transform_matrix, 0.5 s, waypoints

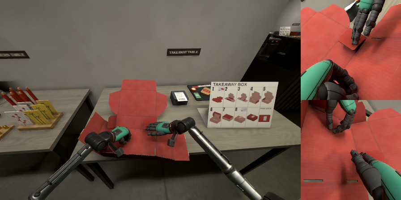R 450 -100 803, 1 0 -100, 65 76 1, 29, tips 55 104 74, 27 143 97, 5 152 104, -18 145 97, -39 121 88. L 453 97 800, 12 -8 -99, -81 57 -14, 5, tips 15 -37 125, 21 -57 125, 4 -57 125, -13 -58 122, -27 -59 109. Base. Head -5 35. Camera 115 -8 1367, 78 -7 -63, -9 -100 1
right matrix: -0.760 0.650 0.010 0.450 0.650 0.760 0.005 -0.100 -0.004 0.010 -1.000 0.803; gripper: 0.029; thumb: 0.055 0.104 0.074; index: 0.027 0.143 0.097; middle: 0.005 0.152 0.104; ring: -0.018 0.145 0.097; little: -0.039 0.121 0.088
left matrix: -0.580 -0.806 0.118 0.453 -0.815 0.574 -0.083 0.097 0.000 -0.144 -0.990 0.800; gripper: 0.005; thumb: 0.015 -0.037 0.125; index: 0.021 -0.057 0.125; middle: 0.004 -0.057 0.125; ring: -0.013 -0.058 0.122; little: -0.027 -0.059 0.109
base: 0.000 0.000 0.000
head: -0.086 0.612

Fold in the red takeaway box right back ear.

right matrix: -0.760 0.650 0.006 0.452 0.650 0.760 0.003 -0.100 -0.002 0.006 -1.000 0.801; middle: 0.004 0.153 0.102; ring: -0.017 0.145 0.098; little: -0.040 0.123 0.085
left matrix: -0.579 -0.808 0.111 0.452 -0.815 0.574 -0.081 0.098 0.002 -0.137 -0.991 0.786; gripper: 0.010; thumb: 0.016 -0.031 0.126; middle: 0.004 -0.057 0.126; little: -0.028 -0.060 0.109
